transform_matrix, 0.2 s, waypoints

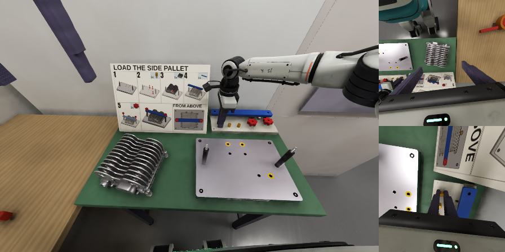R 566 -182 38, -1 0 -100, 99 -11 -1, 13. L 379 224 369, 0 0 -100, 0 100 0, 128. Base. Head -4 46. Camera 150 -6 461, 70 -5 -72, -7 -100 0
right matrix: 0.105 0.994 -0.008 0.566 0.994 -0.105 -0.002 -0.182 -0.002 -0.008 -1.000 0.038; gripper: 0.013
left matrix: -1.000 -0.002 0.001 0.379 -0.002 1.000 -0.002 0.224 -0.001 -0.002 -1.000 0.369; gripper: 0.128
base: 0.000 0.000 0.000
head: -0.071 0.800

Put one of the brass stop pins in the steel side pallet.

right matrix: 0.105 0.994 0.000 0.564 0.994 -0.105 -0.003 -0.184 -0.003 0.001 -1.000 0.074; gripper: 0.000
left matrix: -1.000 -0.002 0.000 0.380 -0.002 1.000 -0.001 0.223 0.000 -0.001 -1.000 0.368
